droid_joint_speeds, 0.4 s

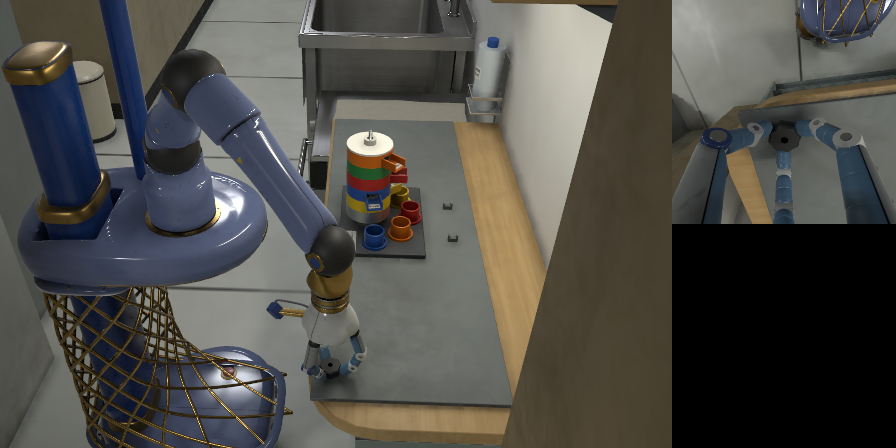R joints 63 40 21 94 -18 49 -88, 395 -372 889, 0 0 -100, 60 80 0, 31, tips 0 -24 146, 20 12 146, -20 11 146. Torso joints 531. Base. Camera 437 -1105 1742, -4 80 -60, 100 5 0

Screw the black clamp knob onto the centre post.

[0.01, -0.07, 0.03, 0.03, 0.02, 0.04, -0.02, 0.89, 0.000, 0.000, 0.000, 0.000, 0.000, 0.000, 0.000, 0.002, 0.000, 0.000, 0.000, 0.000, 0.000]
